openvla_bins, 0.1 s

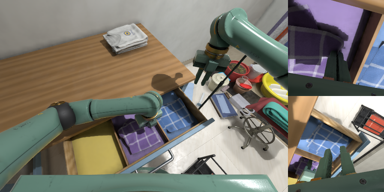R 238 -62 497, -6 70 71, 96 24 -16, 18. L 18 136 582, -1 53 85, 88 -40 26, 2. Base. Head 0 57. Camera 1275, 0 -54 -84

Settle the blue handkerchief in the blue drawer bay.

128 128 128 128 128 128 41 127 127 122 127 125 122 3 128 128 128 128 128
